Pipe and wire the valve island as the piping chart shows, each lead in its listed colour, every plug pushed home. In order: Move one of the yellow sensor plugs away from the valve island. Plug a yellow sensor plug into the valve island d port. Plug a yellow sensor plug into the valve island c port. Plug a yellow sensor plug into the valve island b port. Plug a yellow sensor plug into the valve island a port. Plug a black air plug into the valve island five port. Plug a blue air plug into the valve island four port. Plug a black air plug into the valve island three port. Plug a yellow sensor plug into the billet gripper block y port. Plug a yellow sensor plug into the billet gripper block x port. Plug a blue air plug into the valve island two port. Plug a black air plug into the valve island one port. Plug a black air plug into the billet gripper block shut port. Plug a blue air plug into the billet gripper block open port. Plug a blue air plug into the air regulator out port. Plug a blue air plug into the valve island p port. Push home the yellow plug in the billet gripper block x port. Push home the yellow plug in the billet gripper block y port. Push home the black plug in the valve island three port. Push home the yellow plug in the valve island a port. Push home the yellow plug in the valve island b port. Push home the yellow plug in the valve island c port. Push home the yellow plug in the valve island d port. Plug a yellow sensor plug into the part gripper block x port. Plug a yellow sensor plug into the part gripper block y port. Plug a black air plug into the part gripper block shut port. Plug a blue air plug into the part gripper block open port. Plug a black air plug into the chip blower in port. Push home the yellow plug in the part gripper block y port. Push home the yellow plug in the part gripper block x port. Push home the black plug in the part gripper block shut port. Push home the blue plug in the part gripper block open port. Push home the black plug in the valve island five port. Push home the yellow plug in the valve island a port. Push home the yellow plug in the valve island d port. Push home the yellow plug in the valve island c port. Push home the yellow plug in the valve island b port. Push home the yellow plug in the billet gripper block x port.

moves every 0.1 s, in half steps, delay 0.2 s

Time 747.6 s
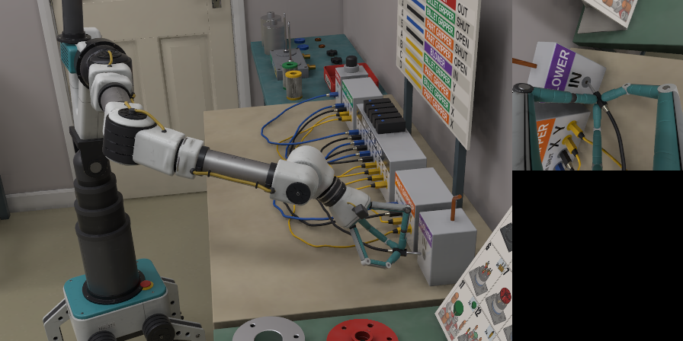C527 R568716558568571483430570512010t500492664i512507665m489505666e427644577

R502496504
R503496502i488497495
R506496502t500499500m515498491
R504496501
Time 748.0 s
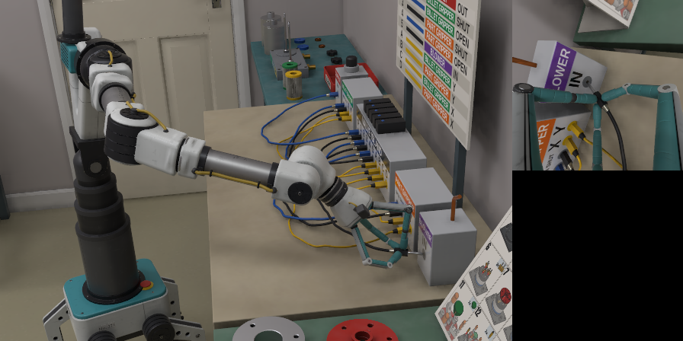C527 R569716558568571483430570512010t500492665i513507666m489506666e428644578

R503496502i488498495m514499491
R502496504i488497495m515499491
R501494503t500501500i485496493m517498490
Rt500506496i488493494m512494493
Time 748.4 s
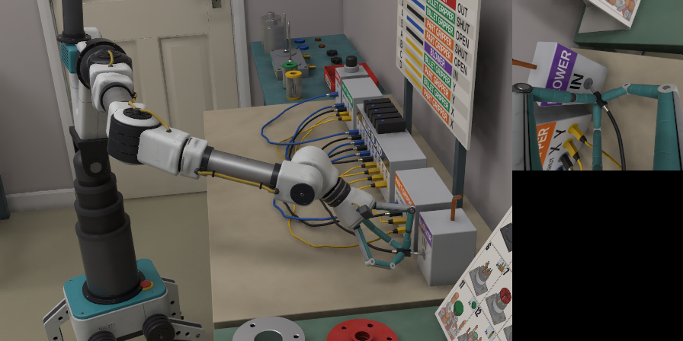C527 R570716558568571483430570512011t500491665i513507666m489506666e429645578

Rt500506495i488493493
Rt500505496
Rt500502499m513495492
Rt500500501i488494494m514495492
